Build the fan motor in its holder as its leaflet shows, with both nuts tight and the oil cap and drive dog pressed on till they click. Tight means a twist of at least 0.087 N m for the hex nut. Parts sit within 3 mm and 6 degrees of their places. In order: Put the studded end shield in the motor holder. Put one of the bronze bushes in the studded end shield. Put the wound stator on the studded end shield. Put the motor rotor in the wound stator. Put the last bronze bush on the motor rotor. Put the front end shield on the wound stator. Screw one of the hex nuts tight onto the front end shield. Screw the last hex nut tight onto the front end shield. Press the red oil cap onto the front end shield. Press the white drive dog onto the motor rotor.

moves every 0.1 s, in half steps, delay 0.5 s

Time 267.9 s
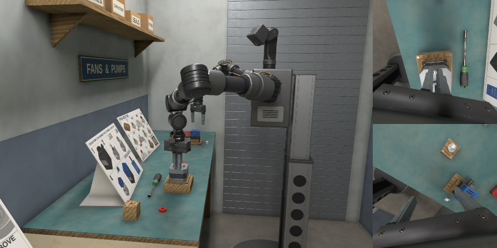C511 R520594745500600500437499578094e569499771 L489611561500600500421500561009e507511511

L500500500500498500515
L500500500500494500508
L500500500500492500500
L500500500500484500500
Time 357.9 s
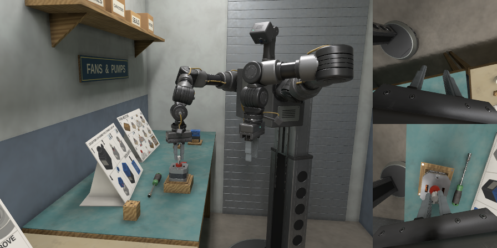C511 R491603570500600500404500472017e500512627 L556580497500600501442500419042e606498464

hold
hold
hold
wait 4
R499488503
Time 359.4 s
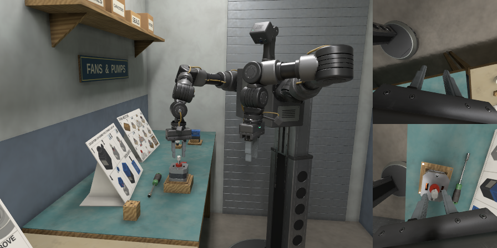C511 R491598571500600500404500472042e499508629 L556580496500600501442501419042e606498464

R485480605e473478601
R486492595e481488591
R490498573e487494568
R496498548
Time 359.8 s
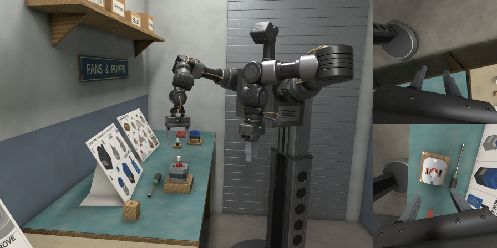C511 R488584589499600500404499472077e494495644 L557580497500600501442501419042e606498464

R498498523
R500502507502500499505
hold
hold
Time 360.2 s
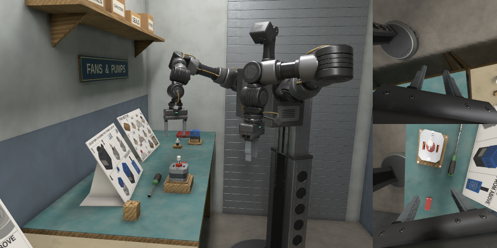C511 R485582606499600499404499472078e490492663 L556579497500600500442500419042e606498464

hold
hold
hold
hold
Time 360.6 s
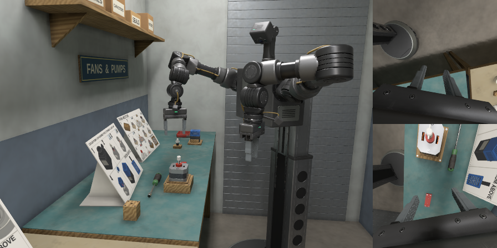C511 R485582608500600500404500472083e489491665 L557580496500600501442501419042e606498464

R500500500500500500503
hold
hold
R500498500500500500494
hold
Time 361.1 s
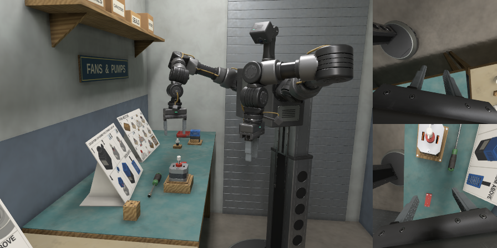C511 R485582608500600500404500472083e489491665 L557580497500600500442500419042e606498464

R500500500
hold
hold
hold
hold
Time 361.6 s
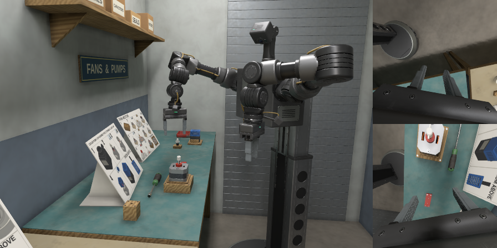C511 R485582608500600500404500472082e489491665 L557580497500600500442500419042e606498464

hold
hold
hold
hold
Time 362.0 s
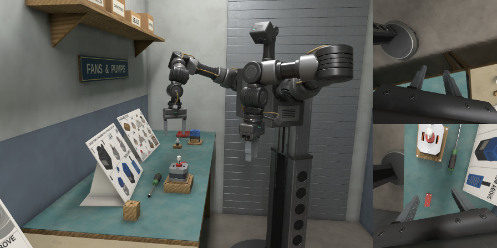C511 R485582608500600500404500472080e489491665 L557580497500600500442500419042e606498464

hold
hold
hold
hold
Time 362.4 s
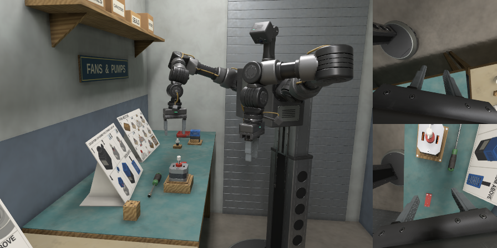C511 R485582608500600500404500472080e489491665 L557580497500600500442500419042e606498464

done
